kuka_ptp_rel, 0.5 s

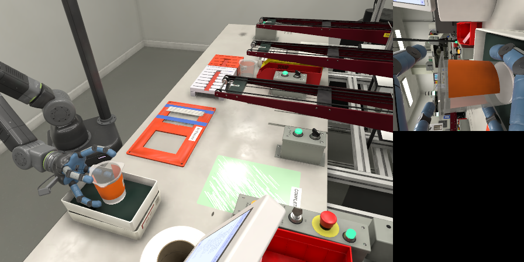R joints 83 33 78 134 106 40 66, 528 105 139, 71 70 -8, -54 46 -70, 120, tips 0 -68 146, 68 0 147, 1 68 147, -68 0 147. Camera 1113 150 684, -73 29 -61, 41 91 -6

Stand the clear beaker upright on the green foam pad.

PTP_REL {A1 27.27, A2 1.22, A3 21.27, A4 2.62, A5 -16.76, A6 -0.93, A7 19.35}
GRIP(120.1)
